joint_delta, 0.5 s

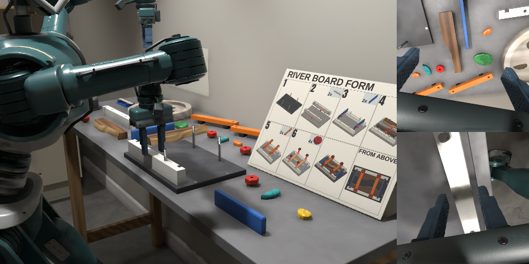R joints 100 3 -102 107 -83 76 -9, 313 66 68, 0 0 -100, -93 -36 0, 40. L joints 2 123 19 105 128 -99 24, 339 381 321, 0 0 -100, 0 100 0, 110. Torso joints 380. Base. Camera 222 -1056 456, 18 94 -29, 98 -20 -2

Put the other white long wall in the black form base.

R559590570528577571441500 L499501501500500500500500
